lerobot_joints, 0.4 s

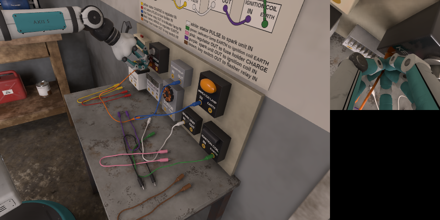R joints 6 8 84 -17 44 121, 717 -118 211, 67 -27 -69, -45 -89 -8, 5, tips 0 -10 145, 9 -2 145, 3 8 144, -6 11 145, -11 -6 145. Torso joints 347. Base. Camera 216 -711 553, 59 55 -59, 71 -70 5
{"j1.pos": 5.9, "j2.pos": 7.8, "j3.pos": 84.0, "j4.pos": -17.0, "j5.pos": 44.3, "j6.pos": 120.5, "grip.pos": 3, "thumb_x.pos": 0.0, "thumb_y.pos": -9.6, "thumb_z.pos": 144.7, "index_x.pos": 9.0, "index_y.pos": -2.4, "index_z.pos": 144.8, "middle_x.pos": 3.2, "middle_y.pos": 7.9, "middle_z.pos": 144.0, "ring_x.pos": -6.3, "ring_y.pos": 11.4, "ring_z.pos": 144.7, "little_x.pos": -11.5, "little_y.pos": -6.0, "little_z.pos": 144.9, "t1.pos": 347.4, "forward.pos": 0.0, "left.pos": 0.0, "turn_left.pos": 0.0}

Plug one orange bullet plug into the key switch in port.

{"j1.pos": 5.8, "j2.pos": 6.8, "j3.pos": 85.4, "j4.pos": -17.3, "j5.pos": 43.7, "j6.pos": 120.9, "grip.pos": 0, "thumb_x.pos": 0.0, "thumb_y.pos": -6.7, "thumb_z.pos": 143.8, "index_x.pos": 3.1, "index_y.pos": -0.5, "index_z.pos": 141.9, "middle_x.pos": 1.8, "middle_y.pos": 2.7, "middle_z.pos": 142.2, "ring_x.pos": -4.3, "ring_y.pos": 6.1, "ring_z.pos": 142.5, "little_x.pos": -6.0, "little_y.pos": -2.2, "little_z.pos": 142.7, "t1.pos": 347.4, "forward.pos": 0.4, "left.pos": -0.1, "turn_left.pos": 0.0}
